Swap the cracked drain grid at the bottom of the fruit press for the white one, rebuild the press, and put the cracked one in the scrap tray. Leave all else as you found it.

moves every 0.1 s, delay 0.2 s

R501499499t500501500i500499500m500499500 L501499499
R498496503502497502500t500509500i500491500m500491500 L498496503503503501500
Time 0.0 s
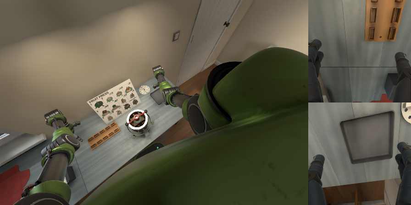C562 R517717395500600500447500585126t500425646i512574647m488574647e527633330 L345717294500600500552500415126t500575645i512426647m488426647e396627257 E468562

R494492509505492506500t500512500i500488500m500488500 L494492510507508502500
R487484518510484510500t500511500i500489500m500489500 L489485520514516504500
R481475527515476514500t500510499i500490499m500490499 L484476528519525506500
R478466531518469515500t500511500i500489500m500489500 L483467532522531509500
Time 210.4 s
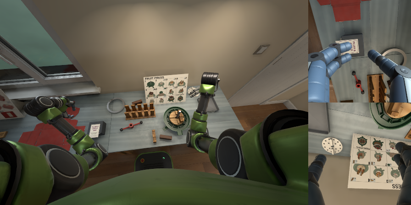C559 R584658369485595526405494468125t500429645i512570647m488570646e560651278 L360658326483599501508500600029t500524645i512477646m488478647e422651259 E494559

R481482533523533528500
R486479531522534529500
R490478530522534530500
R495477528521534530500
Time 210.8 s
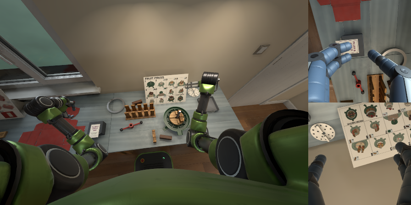C559 R578653380474579555404471497125t500429645i512570647m488570646e560651278 L360658326483599501508500600029t500524645i512477646m488478647e422651259 E494559

R499478525519534531500
R503477522518534531500
R506477519517535532500
R509478516516535532500
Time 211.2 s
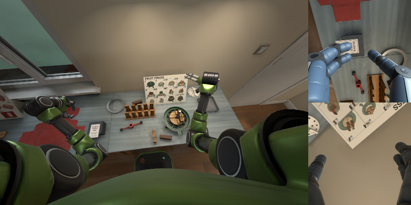C559 R577645390477556579422440520124t500429645i512570647m488570646e560651278 L360658326483599501508500600029t500524645i512477646m488478647e422651259 E494559

R511480513515535533500
R513484510513535533500
R516487507512535533500
R518491504511536533500
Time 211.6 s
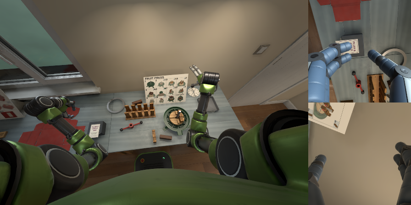C559 R580639395494536593458415531125t500429645i512570647m488570646e560651278 L360658326483599501508500600029t500524645i512477646m488478647e422651259 E494559

R519494501510536533500
R519497498508536534500
R518500495507535534500
R516503491506535535500
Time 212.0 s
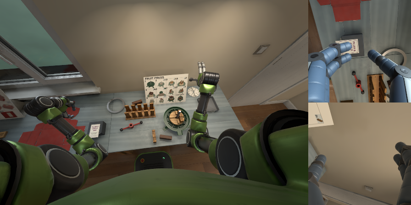C559 R586636396519528594502404528125t500429645i512570647m488570646e560651278 L360658326483599501508500600029t500524645i512477646m488478647e422651259 E494559

R515507488505535535500
R512510485504535535500
R510513483502535535500
R506516481501535535500
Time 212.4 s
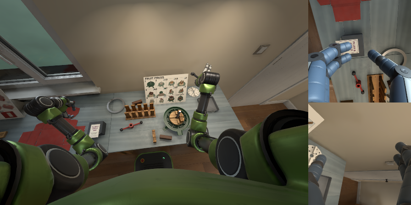C559 R591638393542534584546412513125t500429645i512570647m488570646e560651278 L360658326483599501508500600029t500524645i512477646m488478647e422651259 E494559

R503519480500535535500
R499521479498535535500
R494522477497535536500
R489522476496535536500
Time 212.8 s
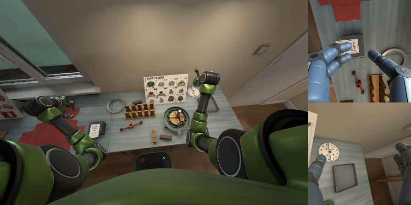C559 R593644387554552566575435489125t500429645i512570647m488570646e560651278 L360658326483599501508500600029t500524645i512477646m488478647e422651259 E494559

R484521475495534536500
R480520475494534536500
R476518475492533536500
R472517475491533536500
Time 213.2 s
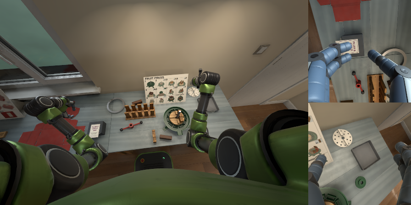C559 R589651380550575543585466461124t500429645i512570647m488570646e560651278 L360658326483599501508500600029t500524645i512477646m488478647e422651259 E494559

R468515476490533536500
R467513477490531533500
R468510480490527530500
R477506486493518521500
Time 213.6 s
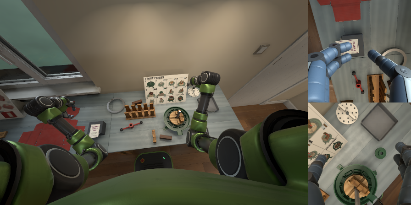C559 R579657372529594521574492434124t500429645i512570647m488570646e560651278 L360658326483599501508500600029t500524645i512477646m488478647e422651259 E494559

R487502492496510512500
hold
hold
hold
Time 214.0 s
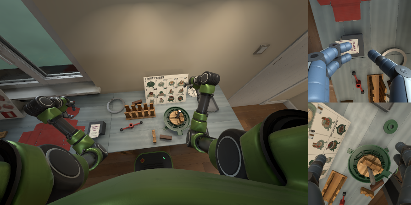C559 R573659368514598511564500423124t500429645i512570647m488570646e560651278 L360658326483599501508500600029t500524645i512477646m488478647e422651259 E494559

hold
R499504494498503503500
R496510488496506506500
R493517481493510510500
R491523476491513512500
